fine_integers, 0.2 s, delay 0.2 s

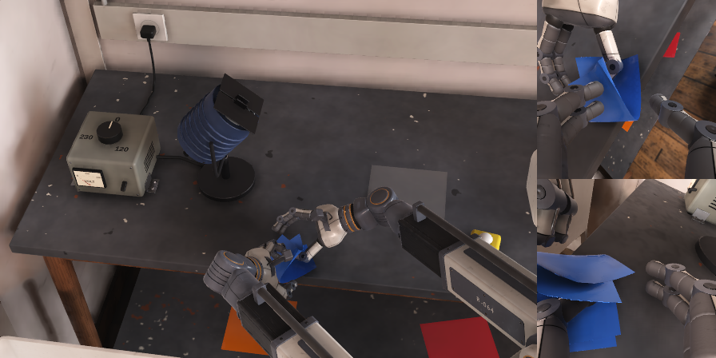R 698 -47 22, 53 73 -43, 84 -42 33, 40, tips 0 -29 146, 12 28 146, -12 28 146. L 613 6 47, 20 -67 -71, -87 22 -45, 47, tips 0 33 146, 12 -32 147, -12 -32 147. Camera -282 581 1453, 59 -36 -73, -57 -82 -6
69811,-4720,2234,-19224,-14923,-14749,3975,0,-2897,14560,1152,2805,14646,-1152,2772,14646,61337,604,4690,14950,-22681,10666,4739,0,3283,14564,1151,-3162,14672,-1152,-3171,14699

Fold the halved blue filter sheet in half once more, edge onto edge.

69865,-4683,1980,-19256,-15005,-14752,4266,0,-3180,14621,1151,2763,14671,-1152,2806,14653,61475,678,4436,14646,-22734,9795,6196,0,4122,14564,1151,-3997,14671,-1151,-4005,14698
